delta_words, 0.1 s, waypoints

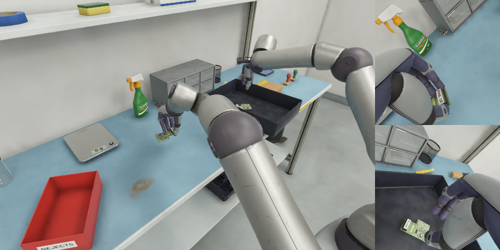R 276 454 971, 1 100 5, 2 -5 100, 30, tips 16 28 137, 25 74 138, 5 75 138, -14 76 134. L -67 519 701, -2 100 5, 48 5 -88, 24, tips 16 -31 136, 24 -73 138, 6 -70 137, -13 -66 134. Camera 616, -1 58 82, 100 1 0

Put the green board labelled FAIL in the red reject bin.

R down 1 away 1 tipaway 0 close 1t500500499i500500500m500500500r500500500 L left 54 up 18 near 57 cw 3 close 15t502484496i499513496m500504499r500500500
